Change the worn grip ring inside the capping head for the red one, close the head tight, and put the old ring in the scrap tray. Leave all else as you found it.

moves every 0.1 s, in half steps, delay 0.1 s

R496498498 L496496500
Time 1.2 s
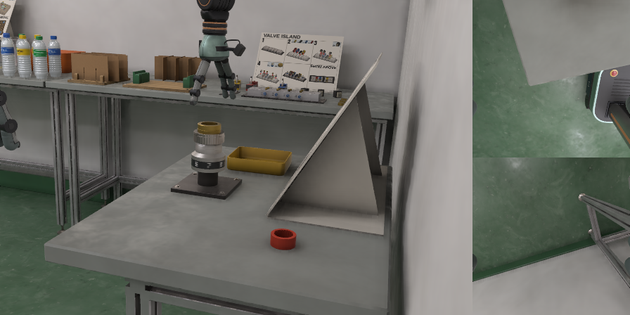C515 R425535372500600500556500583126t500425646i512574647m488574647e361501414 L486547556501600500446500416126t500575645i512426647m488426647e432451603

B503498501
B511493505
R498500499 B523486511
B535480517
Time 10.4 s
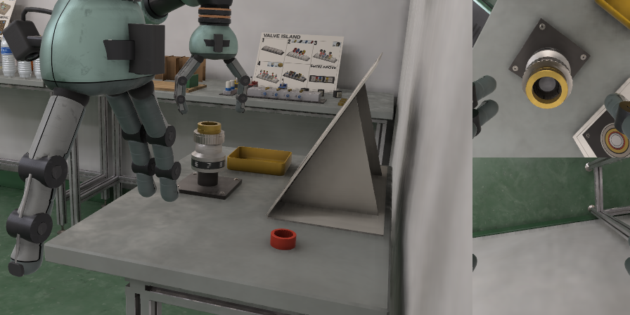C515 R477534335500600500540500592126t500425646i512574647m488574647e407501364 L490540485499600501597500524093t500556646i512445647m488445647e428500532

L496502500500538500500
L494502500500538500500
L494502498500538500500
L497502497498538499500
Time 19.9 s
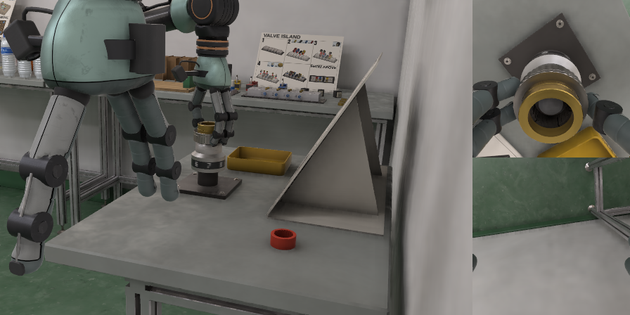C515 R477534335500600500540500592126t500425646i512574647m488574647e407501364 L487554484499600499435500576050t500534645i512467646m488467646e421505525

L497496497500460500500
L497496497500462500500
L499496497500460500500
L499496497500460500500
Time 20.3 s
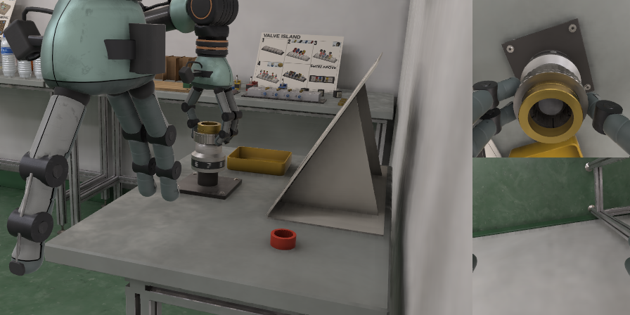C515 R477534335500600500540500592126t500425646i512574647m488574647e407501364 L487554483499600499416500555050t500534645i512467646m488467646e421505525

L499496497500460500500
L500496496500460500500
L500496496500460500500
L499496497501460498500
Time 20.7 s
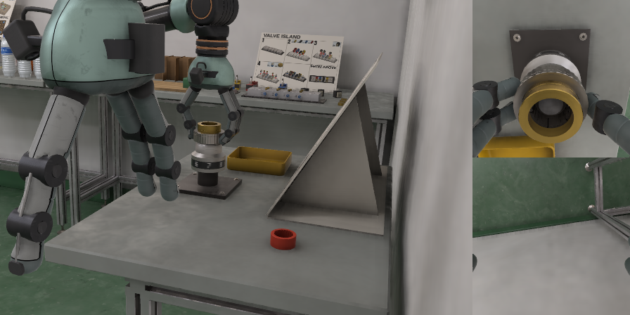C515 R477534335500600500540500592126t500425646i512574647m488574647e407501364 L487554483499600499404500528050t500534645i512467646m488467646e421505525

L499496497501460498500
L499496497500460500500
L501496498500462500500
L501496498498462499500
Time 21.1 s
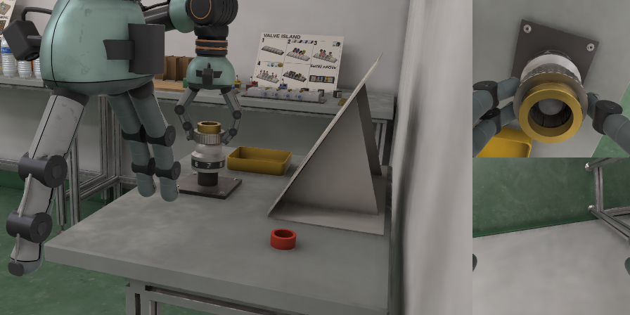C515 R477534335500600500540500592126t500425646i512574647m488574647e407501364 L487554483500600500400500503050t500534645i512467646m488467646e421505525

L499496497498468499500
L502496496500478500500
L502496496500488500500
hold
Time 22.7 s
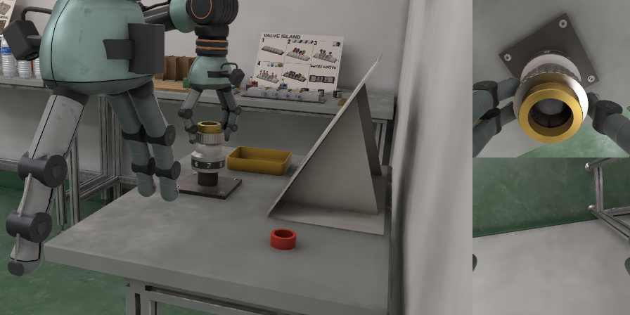C515 R477534335500600500540500592126t500425646i512574647m488574647e407501364 L488554482500600500426500432050t500534645i512467646m488467646e421506525

L501494498498462499500
L500496500500460500500
L500496500500460500500
L501496498501460498500
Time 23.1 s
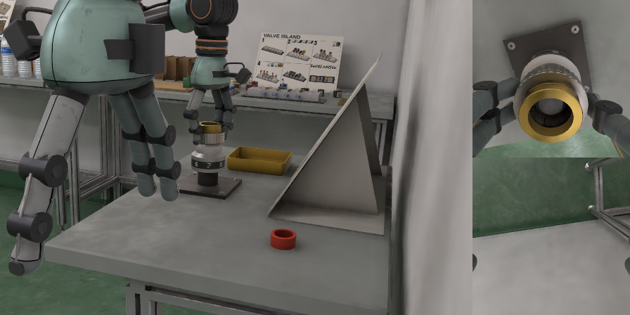C515 R477534335500600500540500592126t500425646i512574647m488574647e407501364 L488554482500600500448500415050t500534645i512467646m488467646e421505525

L501496498501462498500
L501494498500462500500
L501494498500462500500
L501494498500462500500
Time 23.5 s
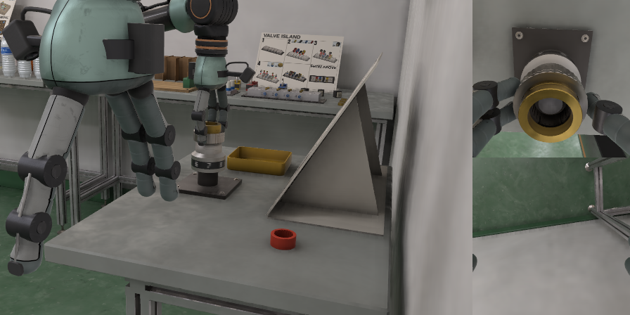C515 R477534335500600500540500592126t500425646i512574647m488574647e407501364 L488554482500600500477500403050t500534645i512467646m488467646e421506525

L501494498501460498500
L500494500501460498500
L500494500499460497500
L500494500498462499500
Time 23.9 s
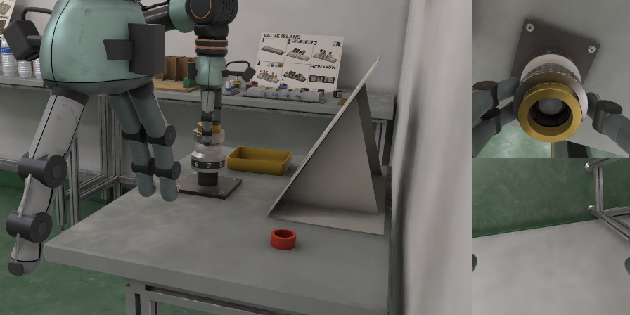C515 R477534335500600500540500592126t500425646i512574647m488574647e407501364 L489554482501600500502500400050t500534645i512467646m488467646e421506525

L500494500500462500500
L500496500500460500500
L500496500501460498500
L500496500501462498500
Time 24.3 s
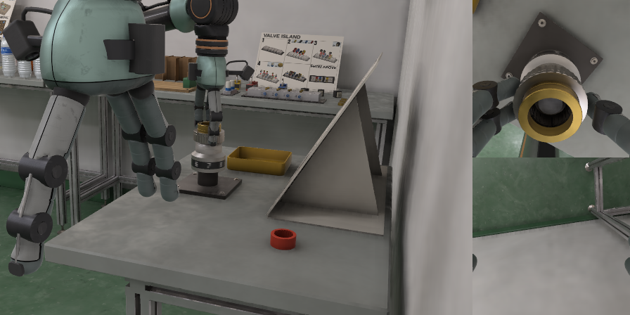C515 R477534335500600500540500592126t500425646i512574647m488574647e407501364 L489554482500600500530500404050t500534645i512467646m488467646e421505525

L500496500500462500500
L500496500500460500500
L500496500500462500500
L498496499500470500500
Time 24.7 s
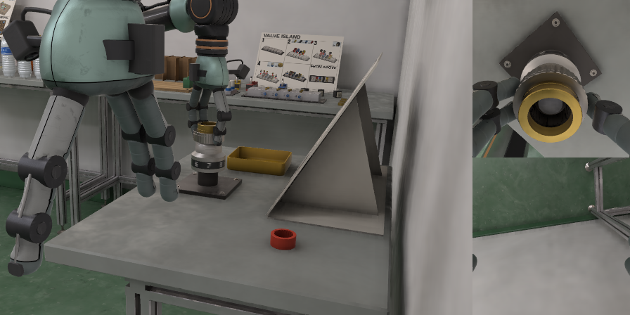C515 R477534335500600500540500592126t500425646i512574647m488574647e407501364 L489554483500600501555500417050t500534645i512467646m488467646e421505525

L497494501500478500500
L497492501500488500500
L497490501
hold
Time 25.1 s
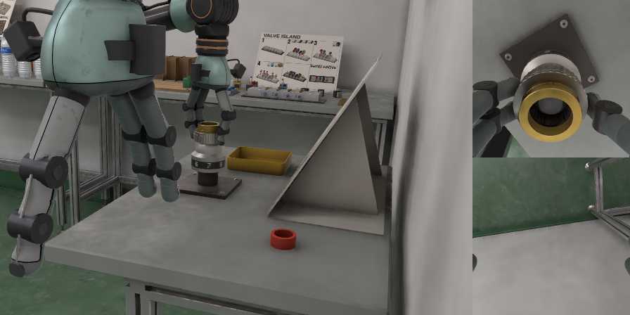C515 R477535335500600500540500592126t500425646i512574647m488574647e407501364 L489554483500600500566500425050t500534645i512467646m488467646e421505525

L498490499501500498500
hold
hold
L498494499
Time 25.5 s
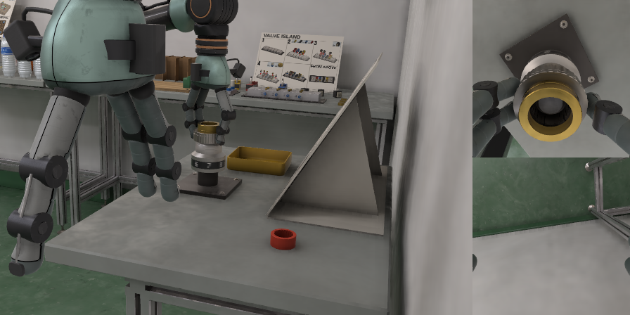C515 R477534335500600500540500592126t500425646i512574647m488574647e407501364 L489554483500600501566500425050t500534645i512466646m488467646e421505525

L500496500t500477494i500517497m500517497
Lt500492498i500506499m500506499
Lt500501500i500499500m500499500
L497498501t500502500i500498500m500498500
Lt500503500i500497500m500497500
L497498501t500504500i500497500m500497500
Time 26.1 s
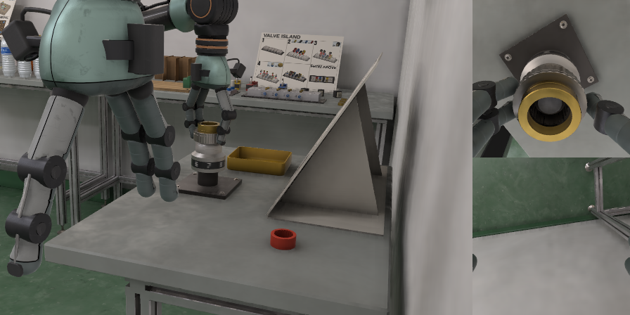C515 R477535335500600500540500592126t500425646i512574647m488574647e407501364 L489554483501600501566500425055t500537645i512464647m488464647e421505525

Lt500512500i500490500m500489500
Lt500510500m500490500
Lt500507500
Lt500502500m500497500
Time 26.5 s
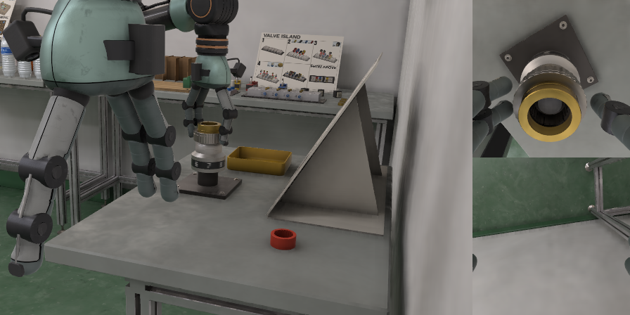C515 R477535335500600500540500592126t500425646i512574647m488574647e407501364 L489553483501600501566500425074t500546645i512456647m488456647e421505525

L498498499500502500500i500499500
L498498499500520500500
L498498499500542500500
L498498499500568500500
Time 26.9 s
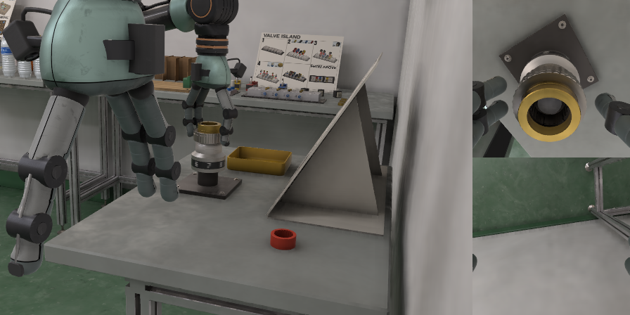C515 R477534335500600500540500592126t500425646i512574647m488574647e407501364 L489553483501600501562500421076t500547645i512454647m488454647e421505525

L498498499500588500500
L496498498500598500500
L496498500500602500500
L497498501500602500500
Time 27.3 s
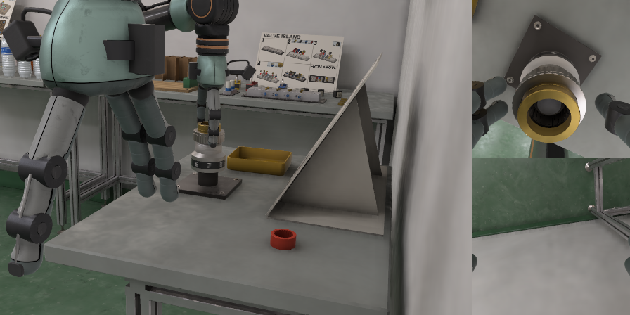C515 R477535335500600500540500592126t500425646i512574647m488574647e407501364 L489553482501600500500500400076t500547645i512454647m488454647e421506525

L499498502500602500500
L500498500500602500500
L498498499500602500500
L497498501500600500500
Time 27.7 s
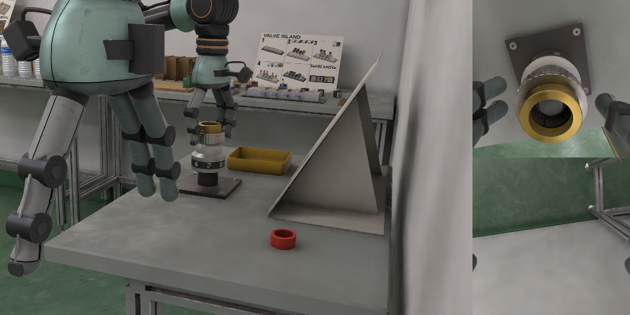C515 R477534335500600500540500592126t500425646i512574647m488574647e407501364 L488553482501600500440500420076t500547645i512454647m488454647e422506525

L496498500500600500500
L497498501500598500500
L498498499500600500500
L498498499500602500500
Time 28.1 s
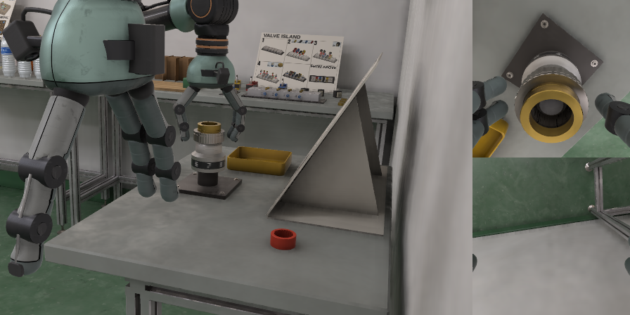C515 R477534335500600500540500592126t500425646i512574647m488574647e407501364 L488553483500600500401500488076t500547645i512454647m488454647e421506525

L498498499500600500500
L498498499500600500500
L497498501500602500500
L497498501500602500500
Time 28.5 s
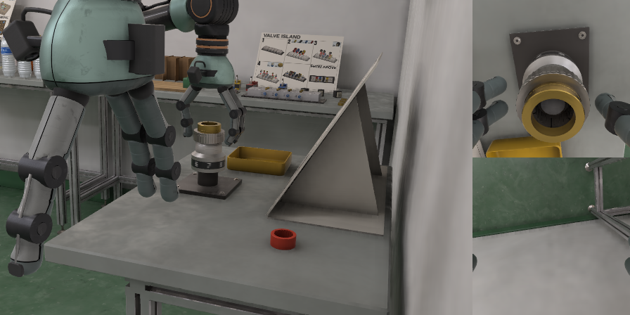C515 R477535335500600500540500592126t500425646i512574647m488574647e407501364 L488553483500600500418500557076t500547645i512454647m488454647e421506525

L497498501500600500500
L498498499500600500500
L498498499500602500500
L498498499500602500500
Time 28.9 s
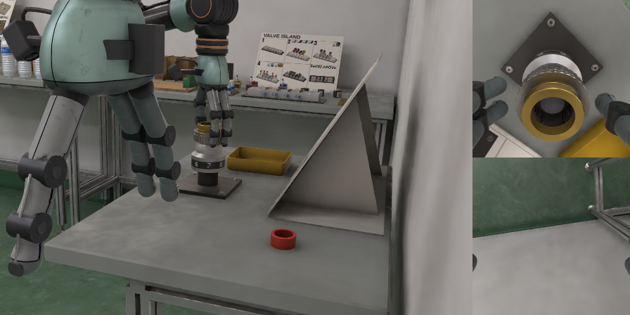C515 R477534335500600500540500592126t500425646i512574647m488574647e407501364 L488553483499600500467500595076t500547645i512454647m488454647e421505525

L498498499500602500500
L498498499500600500500
L498498499500602500500
L497498501500602500500
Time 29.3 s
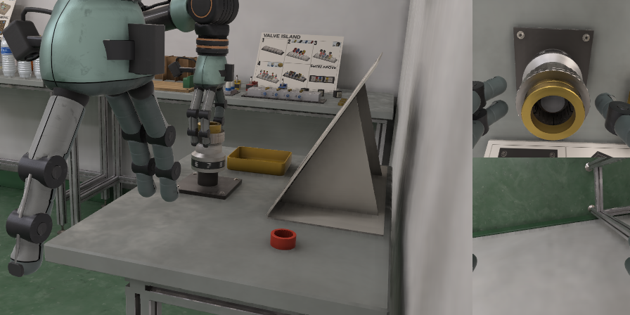C515 R477534335500600500540500592126t500425646i512574647m488574647e407501364 L488553484499600500547500588076t500547645i512454647m488454647e422506525

L497498501500600500500
L497498501500600500500
L497498501500602500500
L497498501500600500500
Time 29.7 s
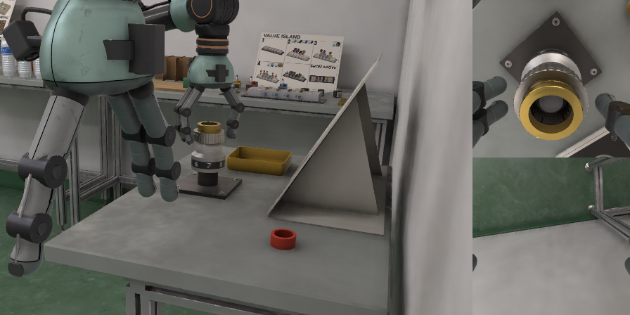C515 R477534335500600500540500592126t500425646i512574647m488574647e407501364 L489553484499600501590500543076t500547645i512454647m488454647e422505525

L497498501500598500500
L498498499500580500500
L498498499501558498500
L498498499501532498500
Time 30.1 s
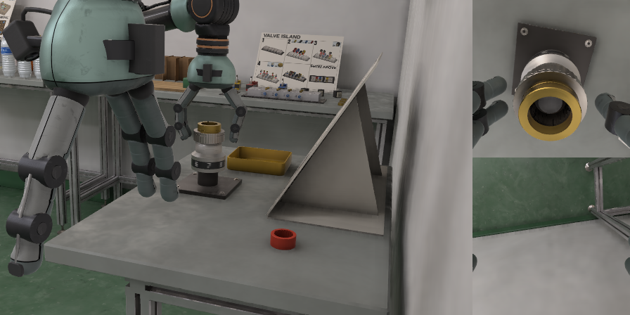C515 R477534335500600500540500592126t500425646i512574647m488574647e407501364 L489553483500600501596501473076t500547645i512454647m488454647e422506525

hold
hold
Lt500496500i500504500m500504500
Lt500488500i500512500m500512500
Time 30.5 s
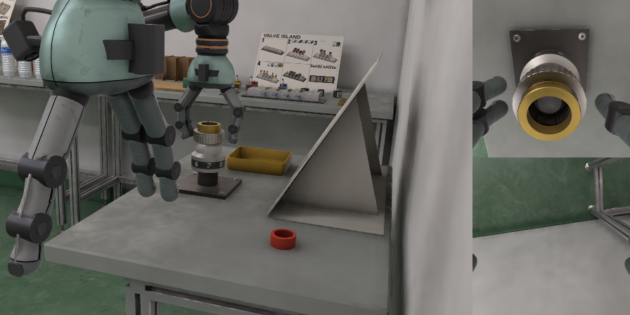C515 R477534335500600500540500592126t500425646i512574647m488574647e407501364 L489553483500600501593500464075t500547645i512454647m488454647e421506524

Lt500488500
Lt500488500i500512500m500512500
Lt500496499i500504499m500504499
Lt500486497i500512498m500511498
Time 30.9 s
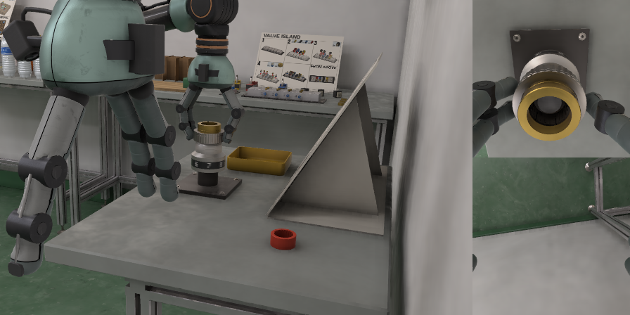C515 R477534335500600500540500592126t500425646i512574647m488574647e407501364 L489553483500600501593500464054t500536646i512464647m488465647e421506524

Lt500473492i500521495m500521495
Lt500466488i500527493m500526493
Lm500526493
Lt500466487i500529492m500528492
Lt500467488
Lt500468489i500528493m500527493
Lt500469489i500527493m500526493
L497498501498498499500
L497498501498492499500t500470490i500526493m500525494
L497496501500484500500
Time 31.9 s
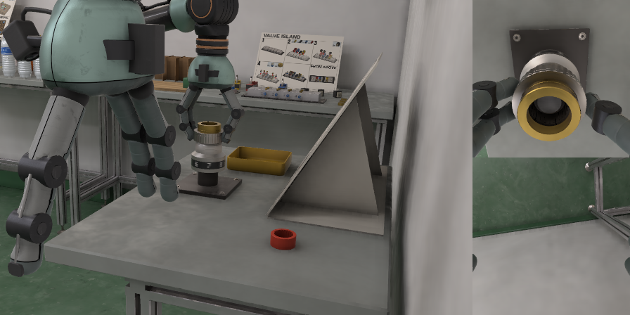C515 R477534334500600500540500592126t500425646i512574647m488574647e407501364 L489554483500600501594500465050t500534645i512466646m488466646e421505525

L497496501500472500500
L497496501500466500500
L496496500500462500500
L496498500500462500500
